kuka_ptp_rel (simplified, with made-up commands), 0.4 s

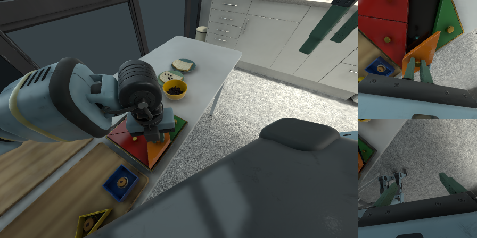R joints 57 118 5 114 127 -105 24, 323 -447 332, 0 0 -100, 0 -100 0, 110. L joints 123 6 -86 106 -90 93 80, 393 -51 96, 0 -1 -100, -34 -94 1, 14. Torso joints 303. Base. Camera 211 -33 443, 52 -26 -81, -45 -89 0

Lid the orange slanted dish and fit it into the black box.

L: PTP_REL {A1 -0.59, A2 -0.17, A3 -0.58, A4 -0.94, A5 -0.77, A6 -0.46, A7 -0.57}
L: GRIP(0.4)
